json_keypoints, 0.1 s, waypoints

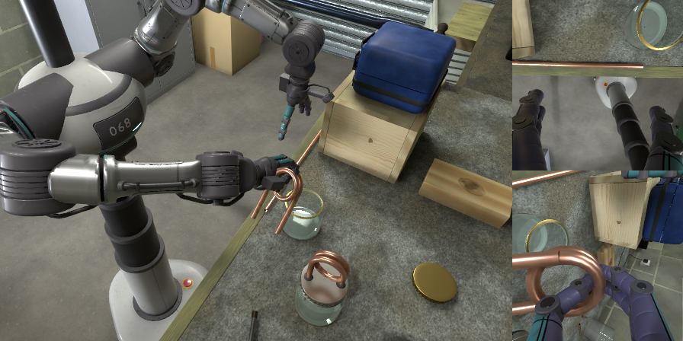R 450 77 189, 28 81 -51, 0 53 85, 0, tips 0 -6 95, 8 4 97, -8 4 97. L 384 210 184, 0 0 -100, 0 -100 0, 83, tips 0 50 96, 8 -49 97, -8 -49 97. Camera 630 -330 652, -36 59 -72, 84 55 2
{"right": {"points": [416.1, -20.7, 249.9, 449.8, 71.7, 180.5, 449.8, 82.3, 197.4], "thumb": [0.0, -5.9, 95.1], "index": [7.6, 4.1, 96.7], "middle": [-7.6, 4.3, 96.9]}, "left": {"points": [384.1, 209.6, 303.8, 384.0, 158.0, 183.8, 384.0, 261.2, 183.8], "thumb": [0.0, 50.0, 96.0], "index": [7.6, -49.4, 96.7], "middle": [-7.6, -49.4, 96.7]}}

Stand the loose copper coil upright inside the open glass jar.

{"right": {"points": [420.1, -10.7, 240.5, 457.1, 89.5, 184.8, 456.8, 97.7, 203.1], "thumb": [0.0, 20.3, 75.0], "index": [7.6, -19.7, 79.4], "middle": [-7.6, -21.5, 77.9]}, "left": {"points": [383.5, 209.5, 303.0, 383.5, 157.9, 183.0, 383.5, 261.1, 183.0]}}
